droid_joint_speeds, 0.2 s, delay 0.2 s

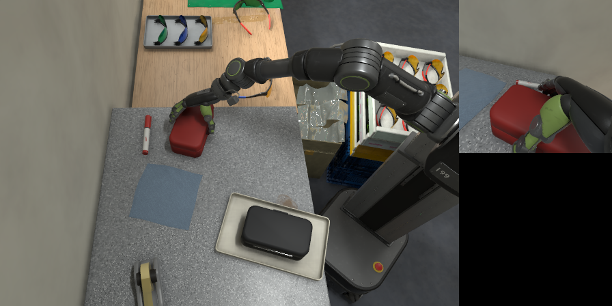R joints 139 39 -55 74 85 -34 -53, 430 -633 66, 45 19 -87, 47 -88 5, 83, tips 16 -11 109, 25 107 106, 7 111 110, -11 113 104, -32 110 80. Torso joints 780. Camera 801 -200 916, -39 -30 -87, -67 74 5

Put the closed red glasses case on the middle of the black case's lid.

[0.01, 0.00, 0.00, 0.01, 0.00, 0.00, -0.01, 0.04, 0.000, -0.051, -0.022, 0.001, 0.036, -0.017, 0.000, 0.035, -0.012, -0.003, -0.034, 0.021, 0.004, -0.008, 0.011, 0.000]
